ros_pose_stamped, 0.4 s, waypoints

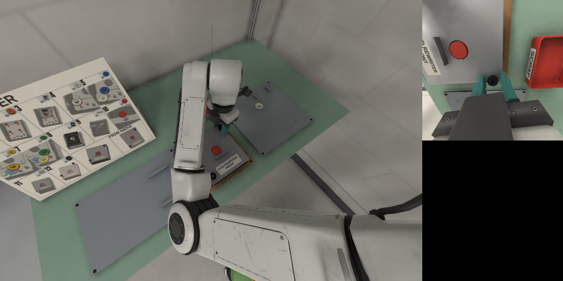R 713 -34 55, -1 0 -100, 99 14 -1, 34. Base. Head -34 64. Camera 493 160 538, 36 -25 -90, -57 -82 0
pose: {position: {x: 0.7127, y: -0.0343, z: 0.0548}, orientation: {x: -0.657, y: -0.754, z: 0.002, w: 0.003}}
gripper: {position: 0.0338}
base: {forward: 0.0000, left: 0.0000, turn_left: 0.000}
head: {pan: -0.602, tilt: 1.119}

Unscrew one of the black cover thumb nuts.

pose: {position: {x: 0.7120, y: -0.0337, z: 0.0553}, orientation: {x: -0.826, y: -0.564, z: 0.001, w: 0.003}}
